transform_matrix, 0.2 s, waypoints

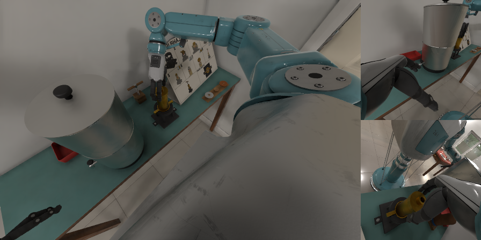R 438 -290 191, 1 1 -100, -51 86 1, 73, tips 16 3 125, 21 91 126, 4 91 125. L 313 204 152, -22 -63 -75, -94 33 0, 96, tips 15 12 123, 21 -106 124, 4 -106 125. Base. Camera 129 -52 569, 35 -40 -85, -76 -65 0
right matrix: -0.861 -0.508 0.005 0.438 -0.508 0.861 0.013 -0.290 -0.011 0.008 -1.000 0.191; gripper: 0.073; thumb: 0.016 0.003 0.125; index: 0.021 0.091 0.126; middle: 0.004 0.091 0.125
left matrix: -0.246 -0.943 -0.223 0.313 -0.704 0.333 -0.628 0.204 0.666 0.003 -0.746 0.152; gripper: 0.096; thumb: 0.015 0.012 0.123; index: 0.021 -0.106 0.124; middle: 0.004 -0.106 0.125
base: 0.000 0.000 0.000

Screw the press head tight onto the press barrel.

right matrix: -0.537 -0.844 0.001 0.438 -0.844 0.537 0.002 -0.290 -0.002 0.000 -1.000 0.191; gripper: 0.074; thumb: 0.015 0.003 0.125
left matrix: -0.246 -0.943 -0.223 0.313 -0.703 0.332 -0.628 0.205 0.667 0.002 -0.745 0.152
